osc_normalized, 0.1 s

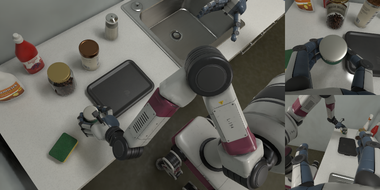R 479 -53 309, -19 97 -18, 97 21 12, 126, tips 0 -75 145, 23 74 147, 0 74 147, -23 74 147. L 548 475 92, 81 3 -58, 4 -100 0, 56, tips 0 38 145, 23 -26 146, 0 -36 147, -23 -35 147. Camera 317 571 863, 20 -36 -91, -65 -74 15

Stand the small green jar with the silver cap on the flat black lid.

[0.000, 0.000, 0.000, 0.000, 0.000, 0.000, -1.00, 0.000, 0.000, 0.000, 0.000, 0.000, 0.000, 0.000, 0.000, 0.000, 0.000, 0.000, 0.000, 0.012, -0.126, 0.014, 0.011, 0.010, -0.097, 0.36, 0.000, 0.000, 0.000, 0.000, 0.000, 0.000, 0.000, 0.000, 0.000, 0.000, 0.000, 0.000]
